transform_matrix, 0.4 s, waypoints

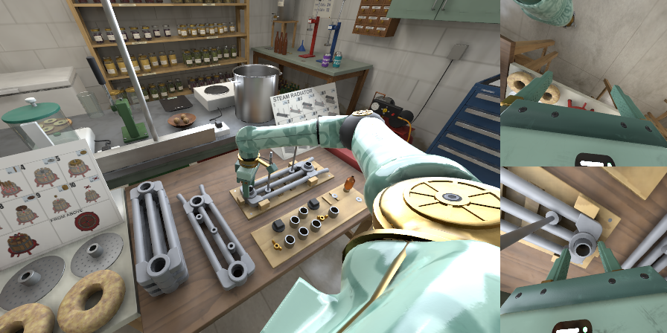R 478 -410 60, 0 0 -100, -43 90 0, 52. L 298 399 289, -1 -1 -100, -1 100 -1, 110. Base. Head -46 40. Camera 138 -61 578, 53 -55 -65, -72 -69 0
right matrix: -0.903 -0.431 -0.002 0.478 -0.431 0.903 0.004 -0.410 0.000 0.004 -1.000 0.060; gripper: 0.052
left matrix: -1.000 -0.008 -0.006 0.298 -0.008 1.000 -0.006 0.399 0.006 -0.006 -1.000 0.289; gripper: 0.110
base: 0.000 0.000 0.000
head: -0.804 0.704

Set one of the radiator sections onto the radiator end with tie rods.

right matrix: -0.954 -0.301 0.000 0.488 -0.301 0.954 0.004 -0.350 -0.001 0.004 -1.000 0.089; gripper: 0.107
left matrix: -1.000 0.001 0.000 0.298 0.001 1.000 0.000 0.398 0.000 0.000 -1.000 0.290
head: -0.801 0.706
